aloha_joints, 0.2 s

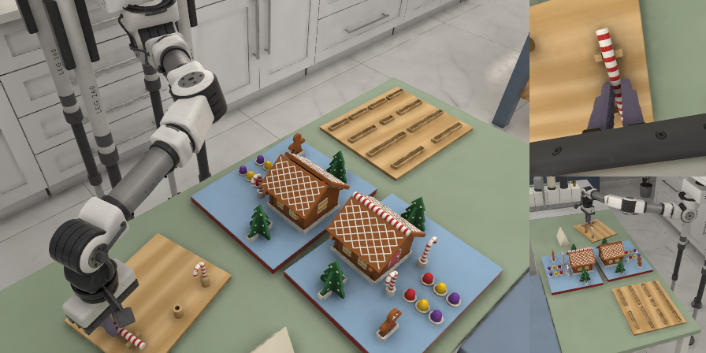R joints 10 98 102 60 77 84 -85, 747 -421 33, 0 0 -100, 28 -96 0, 10. Torso joints 562. Base. Camera 1234 -487 781, -56 47 -68, 65 76 0
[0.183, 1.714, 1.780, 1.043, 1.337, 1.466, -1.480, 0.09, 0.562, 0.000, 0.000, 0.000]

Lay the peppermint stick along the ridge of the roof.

[0.134, 1.758, 1.756, 1.096, 1.316, 1.496, -1.476, 0.00, 0.562, 0.000, 0.000, 0.000]
